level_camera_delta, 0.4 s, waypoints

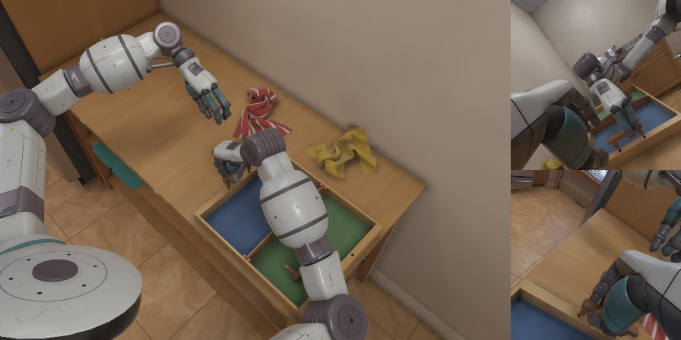R -88 1008 713, -2 100 1, -71 -2 71, 10, tips 20 42 153, 28 72 155, 6 73 155. L -132 890 848, 30 91 -29, -64 42 64, 40, tips 21 -27 153, 30 -88 154, 5 -88 154. Base. Camera 1114, -1 81 59, 100 1 0

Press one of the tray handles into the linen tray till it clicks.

R500508499500501500490t502529489i500480492m500490496 L500500500500500500499t500501500i500499500m500500500 B500500500
